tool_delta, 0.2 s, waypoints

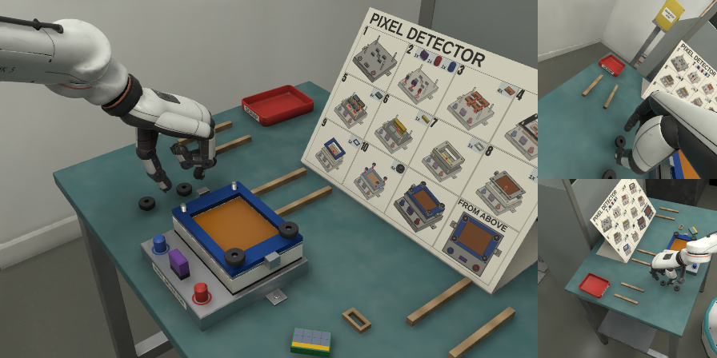R -159 571 797, 1 100 0, 86 -1 50, 23, tips 21 36 177, 22 98 178, 9 61 105, -14 57 94, -30 56 84. Base. Camera 611, -1 59 81, 100 2 0

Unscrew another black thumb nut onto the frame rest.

R499500473501500500501t500500500i500499500m500501499r500500500l500500500 B500500500
